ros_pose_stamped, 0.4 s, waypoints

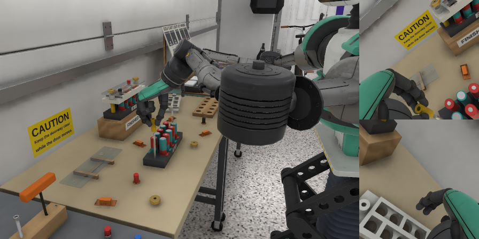R 641 -437 907, 0 0 -100, 98 21 0, 78, tips 15 0 125, 24 93 126, 6 93 125, -10 40 66, -21 40 59. L 537 95 995, 1 -1 -100, -100 -1 -1, 5, tips 15 -38 124, 24 -59 125, 6 -57 125, -10 -43 56, -22 -42 51. Base. Camera 278 766 1298, 24 -89 -38, -96 -27 0
right_pose: {position: {x: 0.6409, y: -0.4374, z: 0.9072}, orientation: {x: -0.630, y: -0.777, z: 0.001, w: 0.000}}
right_gripper: {position: 0.0780}
right_thumb: {thumb_x: 0.0151, thumb_y: 0.0004, thumb_z: 0.1246}
right_index: {index_x: 0.0239, index_y: 0.0934, index_z: 0.1257}
right_middle: {middle_x: 0.0063, middle_y: 0.0934, middle_z: 0.1252}
right_ring: {ring_x: -0.0100, ring_y: 0.0401, ring_z: 0.0662}
right_little: {little_x: -0.0215, little_y: 0.0395, little_z: 0.0594}
left_pose: {position: {x: 0.5370, y: 0.0953, z: 0.9949}, orientation: {x: 0.709, y: -0.705, z: 0.005, w: 0.001}}
left_gripper: {position: 0.0051}
left_thumb: {thumb_x: 0.0150, thumb_y: -0.0377, thumb_z: 0.1244}
left_index: {index_x: 0.0236, index_y: -0.0589, index_z: 0.1251}
left_middle: {middle_x: 0.0057, middle_y: -0.0568, middle_z: 0.1253}
left_ring: {ring_x: -0.0100, ring_y: -0.0434, ring_z: 0.0558}
left_little: {little_x: -0.0219, little_y: -0.0419, little_z: 0.0509}
base: {forward: 0.0000, left: 0.0000, turn_left: 0.000}

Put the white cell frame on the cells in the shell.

right_pose: {position: {x: 0.6422, y: -0.4348, z: 0.8740}, orientation: {x: -0.630, y: -0.777, z: 0.000, w: 0.002}}
right_thumb: {thumb_x: 0.0152, thumb_y: 0.0004, thumb_z: 0.1246}
right_index: {index_x: 0.0239, index_y: 0.0938, index_z: 0.1257}
right_middle: {middle_x: 0.0058, middle_y: 0.0941, middle_z: 0.1253}
right_ring: {ring_x: -0.0100, ring_y: 0.0400, ring_z: 0.0661}
right_little: {little_x: -0.0213, little_y: 0.0395, little_z: 0.0595}
left_pose: {position: {x: 0.5356, y: 0.0953, z: 0.9832}, orientation: {x: 0.709, y: -0.705, z: 0.013, w: -0.002}}
left_gripper: {position: 0.0000}
left_thumb: {thumb_x: 0.0160, thumb_y: -0.0485, thumb_z: 0.1207}
left_index: {index_x: 0.0222, index_y: -0.0519, index_z: 0.1226}
left_middle: {middle_x: 0.0056, middle_y: -0.0516, middle_z: 0.1231}
left_ring: {ring_x: -0.0102, ring_y: -0.0437, ring_z: 0.0556}
left_little: {little_x: -0.0215, little_y: -0.0419, little_z: 0.0509}
base: {forward: 0.0000, left: -0.0001, turn_left: 0.000}
